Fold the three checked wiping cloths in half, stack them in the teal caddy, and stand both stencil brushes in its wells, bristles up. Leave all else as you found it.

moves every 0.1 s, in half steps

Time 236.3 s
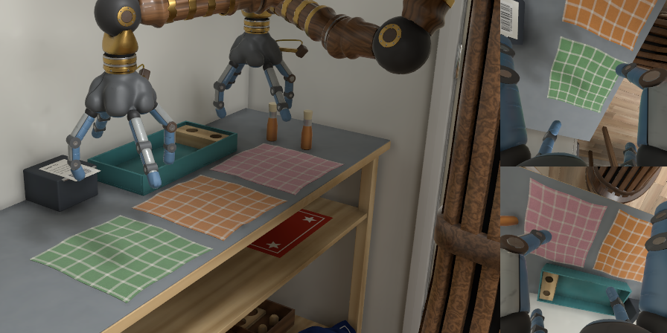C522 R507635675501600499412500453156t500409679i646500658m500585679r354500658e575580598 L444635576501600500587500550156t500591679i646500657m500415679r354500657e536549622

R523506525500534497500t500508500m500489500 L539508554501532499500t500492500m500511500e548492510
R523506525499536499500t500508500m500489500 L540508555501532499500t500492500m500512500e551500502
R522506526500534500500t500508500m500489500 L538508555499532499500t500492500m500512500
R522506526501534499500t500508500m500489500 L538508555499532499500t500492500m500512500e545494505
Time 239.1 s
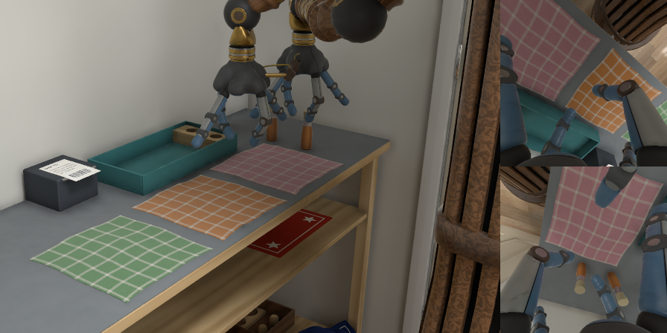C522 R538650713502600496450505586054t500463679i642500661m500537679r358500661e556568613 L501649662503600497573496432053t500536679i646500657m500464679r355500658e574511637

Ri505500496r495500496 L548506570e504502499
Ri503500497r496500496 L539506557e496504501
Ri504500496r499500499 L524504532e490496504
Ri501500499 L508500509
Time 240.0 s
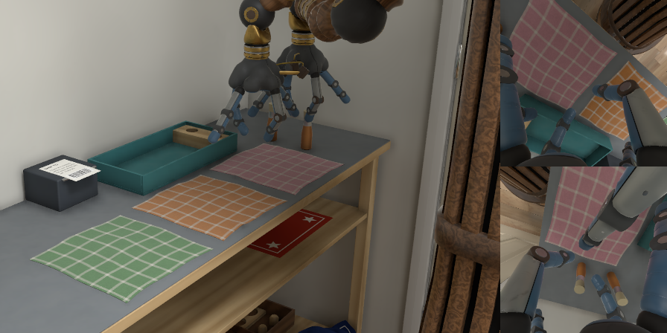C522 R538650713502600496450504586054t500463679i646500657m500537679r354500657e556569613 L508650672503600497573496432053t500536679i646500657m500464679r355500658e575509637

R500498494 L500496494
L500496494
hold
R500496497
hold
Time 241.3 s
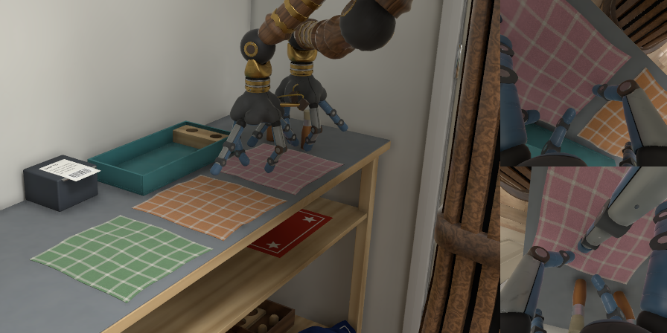C522 R538670712502600496449505586054t500463679i646500657m500537679r354500657e561573616 L510671671503600496574495433053t500536679i646500657m500464679r355500658e568524634

R503526497 L500526497
R500520497 L500522497e476516498
R499514496 L500516497e476506501
R500506497
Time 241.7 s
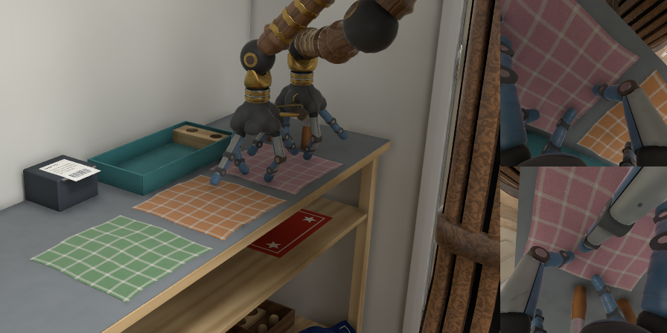C522 R538675712502600496449504586053t500463679i646500657m500536678r354500657e562574617 L510675671502600497574496433052t500537679i646500657m500464678r355500658e565527634

L502504496
hold
Lm501497502
Rm501502501
R500500497 L502502496
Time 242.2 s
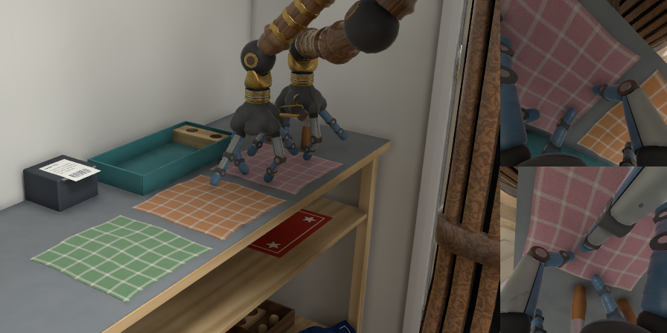C522 R538675712501600497449503586053t500463679i646500657m500536678r354500657e563574617 L509676672502600497574497433052t500537679i646500657m500465678r355500658e565527634

R500498497m501502502 L502500496m501496503
hold
Rm501503502 Lm501495503
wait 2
R506500492t500504500m500497501e494498500 L509502492t500495500m501502501
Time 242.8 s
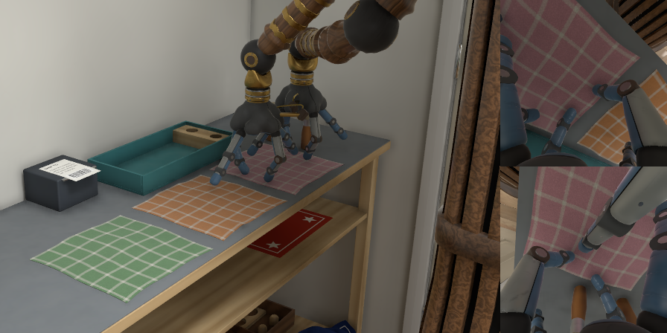C522 R538675712501600497449504586053t500463679i646500657m500536679r354500657e563574617 L509675671502600497574497433052t500537679i646500657m500465679r355500658e565526634

R513500488t500505500m500495500 L513502488m500504501
R515500486m500499500 L516502485t500495500m501501500
R516502485t500505500 L518504484t500495500
R515502486t500505500 L516504485t500495500
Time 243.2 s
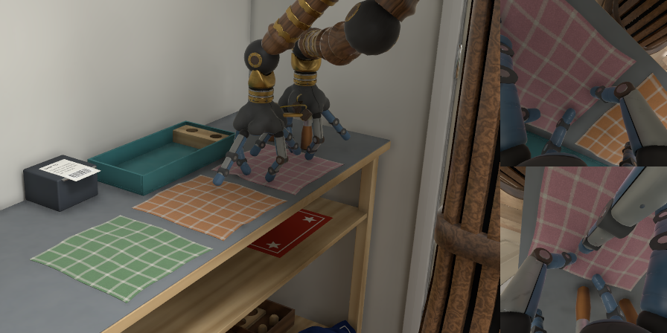C522 R540675710501600497449503586050t500469679i646500657m501538680r354500657e563575614 L511675670501600498574498433050t500531679i646500657m499461680r355500658e568525634

R515502489 L515504486t500495500
R512500489t500505500 L512504486t500494500m501503499
R512500489t500505500 L512504486t500495500
R510502490t500505500 L513504488t500494500
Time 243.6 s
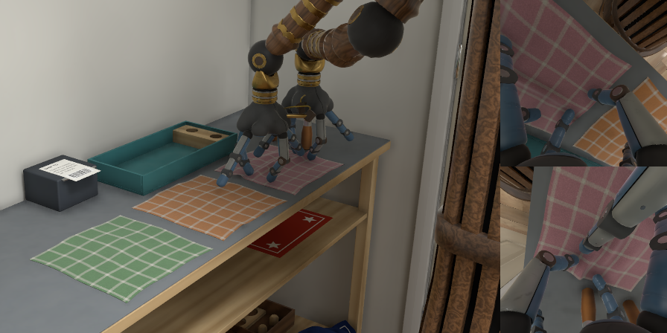C522 R542675708501600497449503586044t500475679i646500657m502538680r354500657e564575612 L513675669501600498574498433046t500524679i646500657m499458680r355500658e570525634

R512502492t500505500 L513504488t500494500m501504499
R512500492t500505500 L513504488t500494500m501504499
R512500489t500505500 L513504488t500494500
R510500490t500505500m498498499 L513504488t500494500m501504499
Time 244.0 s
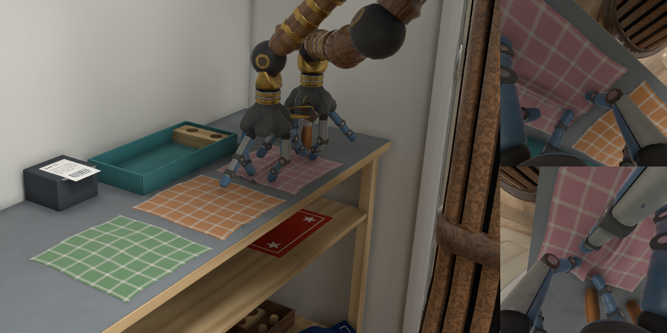C522 R544675707501600497449503586037t500481679i646500657m502538680r354500657e565576611 L515675667501600498574498433041t500516679i646500657m499456680r355500658e572524633

R510500490t500505500 L513504488t500494499
R510500490t500505500 L512506486t500494499m501504498
R509500492t500505500 L510506488t500494500
Rt500505500m499499500 Lm501504498
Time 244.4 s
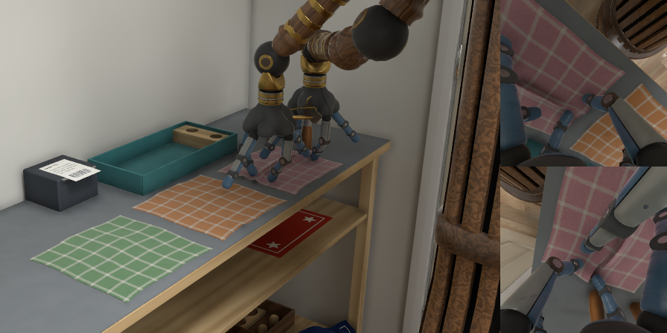C522 R546675706501600497449504586031t500487679i646500657m501537679r354500657e566576610 L517675666501600498574498433036t500509679i646500657m499453680r355500658e573524633

Rt500505500 L506504492t500495500m501503499
Rt500505500 Lt500494500m501502499
Rt500506500 Lt500494499i499500501m500508498
Rt500506501 Lt500488491i494500505m500524492r503500502
